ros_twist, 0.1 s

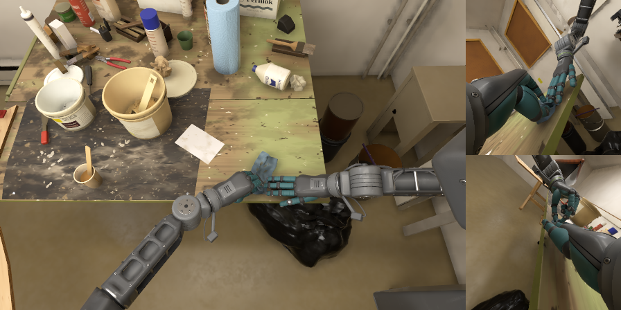R 393 14 767, 14 17 -98, 25 95 20, 30, tips 56 104 74, 27 144 96, 4 154 101, -17 145 97. L 421 135 826, 28 -60 -75, -29 69 -67, 0, tips 16 -36 122, 16 -59 123, 6 -43 72, -10 -40 64. Base. Camera 145 215 1587, 46 -3 -89, -13 -99 -4

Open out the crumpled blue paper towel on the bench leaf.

right_twist: {linear: {x: 0.000, y: 0.000, z: 0.000}, angular: {x: 0.00, y: 0.00, z: 0.00}}
right_gripper: {position: 0.015}
right_thumb: {thumb_x: 0.000, thumb_y: 0.000, thumb_z: 0.000}
right_index: {index_x: 0.000, index_y: 0.000, index_z: 0.000}
right_middle: {middle_x: 0.000, middle_y: 0.000, middle_z: 0.000}
right_ring: {ring_x: 0.000, ring_y: 0.000, ring_z: 0.000}
left_twist: {linear: {x: -0.004, y: 0.008, z: -0.010}, angular: {x: 0.00, y: 0.00, z: 0.00}}
left_gripper: {position: 0.005}
left_thumb: {thumb_x: -0.012, thumb_y: 0.058, thumb_z: 0.025}
left_index: {index_x: -0.012, index_y: -0.058, index_z: 0.025}
left_middle: {middle_x: 0.001, middle_y: 0.000, middle_z: 0.024}
left_ring: {ring_x: 0.000, ring_y: -0.001, ring_z: 0.026}
cmd_vel: {linear: {x: 0.000, y: 0.000}, angular: {z: 0.00}}
